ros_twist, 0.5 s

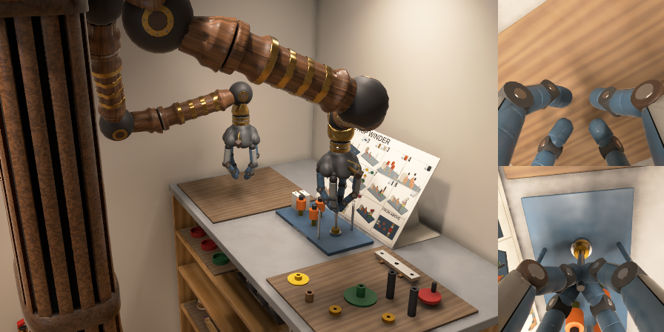R 683 6 112, 0 0 -100, -64 77 0, 3, tips 0 -10 178, 10 0 178, 0 12 178, -12 -1 178. L 550 392 108, 0 0 -100, -97 -25 0, 33, tips 0 26 178, 27 0 179, 0 -26 178, -27 0 179. Base. Camera -222 -1219 826, 41 83 -36, 89 -45 -1

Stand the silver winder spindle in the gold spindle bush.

right_twist: {linear: {x: 0.000, y: -0.001, z: 0.002}, angular: {x: 0.00, y: 0.00, z: 0.00}}
right_gripper: {position: 0.007}
right_thumb: {thumb_x: 0.000, thumb_y: -0.053, thumb_z: 0.035}
right_index: {index_x: 0.076, index_y: 0.000, index_z: 0.057}
right_middle: {middle_x: 0.003, middle_y: 0.076, middle_z: 0.057}
right_ring: {ring_x: -0.079, ring_y: -0.002, ring_z: 0.058}
left_twist: {linear: {x: 0.000, y: 0.000, z: 0.000}, angular: {x: 0.00, y: 0.00, z: 0.00}}
left_gripper: {position: 0.033}
left_thumb: {thumb_x: 0.000, thumb_y: 0.000, thumb_z: 0.000}
left_index: {index_x: 0.000, index_y: 0.000, index_z: 0.000}
left_middle: {middle_x: 0.000, middle_y: 0.000, middle_z: 0.000}
left_ring: {ring_x: 0.000, ring_y: 0.000, ring_z: 0.000}
cmd_vel: {linear: {x: 0.000, y: 0.000}, angular: {z: 0.000}}
